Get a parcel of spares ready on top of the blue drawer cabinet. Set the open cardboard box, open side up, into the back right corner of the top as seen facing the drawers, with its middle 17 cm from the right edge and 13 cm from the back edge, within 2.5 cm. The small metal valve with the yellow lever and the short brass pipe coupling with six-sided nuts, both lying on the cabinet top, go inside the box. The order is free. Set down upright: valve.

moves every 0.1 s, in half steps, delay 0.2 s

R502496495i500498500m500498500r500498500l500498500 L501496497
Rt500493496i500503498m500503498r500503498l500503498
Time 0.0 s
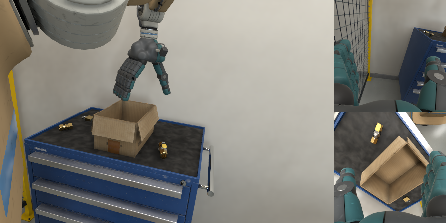C519 R483545432500600500415500447156t500404681i543593684m514593684r486593684l457593684e517438368 L280599351523507597596481479156t500597680i543407683m514407683r486407683l457407683e322564235

Rt500507503i500502498m500502498r500502498l500502498
Rt500525509i500501499m500501499r500501499l500501499
Rt500525509i500498500m500498500r500498500l500498500
Rt500526507i500497500m500497500r500497500l500497500
Rt500526505i500497500m500497500r500497500l500497500
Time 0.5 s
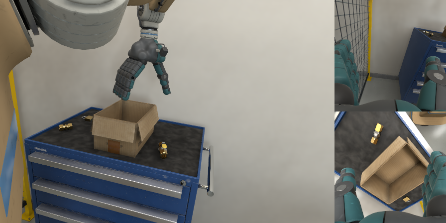C519 R483545432500600499415499447155t500413684i543594682m514594682r486594682l457594682e517437369 L280599351523507597596481479156t500597680i543407683m514407683r486407683l457407683e322564235

Rt500526504i500496500m500496500r500496500l500496500
Rt500526503i500495501m500495501r500495501l500495501
Rt500526501i500495501m500495501r500495501l500495501
Rt500526499i500494501m500494501r500494501l500494501
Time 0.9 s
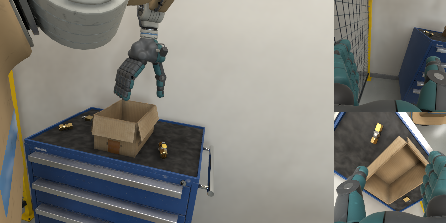C519 R483545432500600500415499447123t500440691i543589683m514589683r486589683l457589683e517437369 L280599351523507597596481479156t500597680i543407683m514407683r486407683l457407683e322564235

Rt500526498
Rt500523496i500495500m500495500r500495500l500495500
Rt500518496i500495500m500495500r500495500l500495500
Rt500514496i500495500m500495500r500495500l500495500
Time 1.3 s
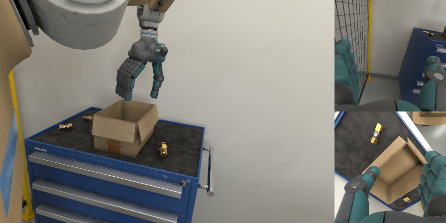C519 R483545432500600500415499447090t500467691i543583684m514583684r486583684l457583684e517437369 L280599351523507597596481479156t500597680i543407683m514407683r486407683l457407683e322564235

R502494493t500511495i500495500m500495500r500495500l500495500
R503492490t500510495i500495500m500495500r500495500l500495500
R503492490t500509495i500495500m500495500r500495500l500495500
R503494490t500508495
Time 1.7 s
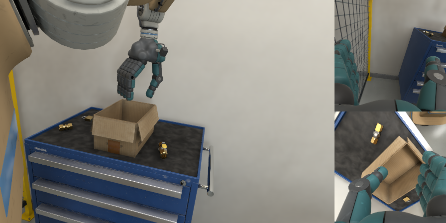C519 R483545432500600500415500447068t500483686i543577684m514577684r486577684l457577684e518438368 L280599351523507597596481479156t500597680i543407683m514407683r486407683l457407683e322564235

Rt500508494
Rt500508494 L499498498
Rt500507494
R499498496501502502500t500507494
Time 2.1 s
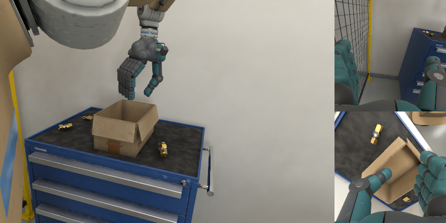C519 R483544432500600500415499447055t500492680i543573684m514573684r486573684l457573684e519438368 L280599351523507597596481479156t500597680i543407683m514407683r486407683l457407683e322564235

R492500496500504506500t500506494
R485504499499506513500
R474510505499508520500
R464514511501510525500t500501499
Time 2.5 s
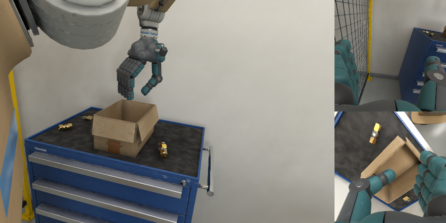C519 R482545432496600499414496448048t500500674i543573684m514573684r486573684l457573684e518438368 L280599351523507597596481479156t500597680i543407683m514407683r486407683l457407683e322564235

R458516513503512531500
R458514518506514534500
R460514519511516534500
R464512518513516536500
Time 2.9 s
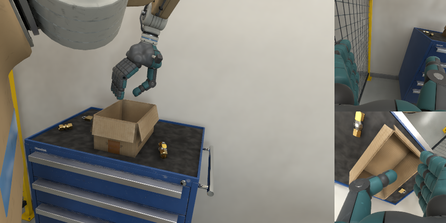C519 R472549435476597501413479456046t500501672i543573684m514573684r486573684l457573684e517440371 L280599351523507597596481479156t500597680i543407683m514407683r486407683l457407683e322564235

R469510516513518536500
R474508516515520535500
R478506515516520532500
R483504511517522530500
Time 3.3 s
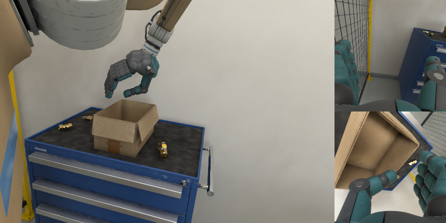C519 R464552441453587513416460465046t500501672i543573684m514573684r486573684l457573684e524446371 L280599351523507597596481479156t500597680i543407683m514407683r486407683l457407683e322564235

R486500509517524530500
R489498504517524530500
R490496502519526527500
R489494498516528526500
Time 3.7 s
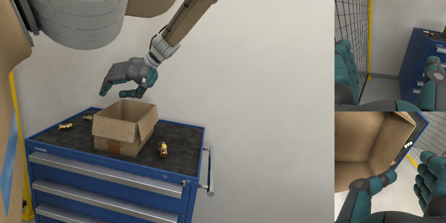C519 R459554446438572532421445473046t500501672i543573684m514573684r486573684l457573684e535457367 L280599351523507597596481479156t500597680i543407683m514407683r486407683l457407683e322564235

R485490493513528525500
R481488490513528525500
R476484487513528523500
R470482488511528524500
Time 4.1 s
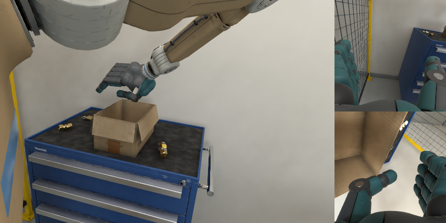C519 R455554447435555553428433483046t500501672i543573684m514573684r486573684l457573684e547474361 L280599351523507597596481479156t500597680i543407683m514407683r486407683l457407683e322564235

R464480488508526523500
R457478488506526521500
R452476492501526519500
R448480498498522518500
